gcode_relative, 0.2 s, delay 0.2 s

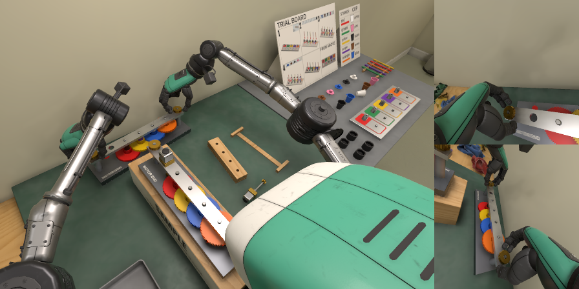R 734 -125 93, 0 0 -100, 50 87 0, 34, tips 15 22 124, 23 71 125, 6 71 125, -10 40 66, -22 39 59. L 703 163 92, 0 0 -100, -74 -67 0, 34, tips 15 -22 124, 24 -70 126, 6 -72 125, -10 -41 66, -21 -39 60. Base. Camera 201 189 621, 48 -46 -75, -62 -78 8

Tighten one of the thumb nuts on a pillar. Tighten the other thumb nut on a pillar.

T1 G91 G1 X0.3 Y-0.4 Z-0.5 A0.0 B0.0 C0.0 S20.9
T1 M100 (thumb) 0.1 2.5 0.0
T1 M100 (index) 0.0 -2.4 0.0
T1 M100 (middle) 0.0 -3.1 0.0
T2 G91 G1 X0.0 Y0.0 Z0.0 A0.0 B0.0 C0.0 S19.5
T2 M100 (thumb) -0.4 -2.5 0.0
T2 M100 (index) 0.0 3.8 0.0
T2 M100 (middle) 0.0 3.1 0.2
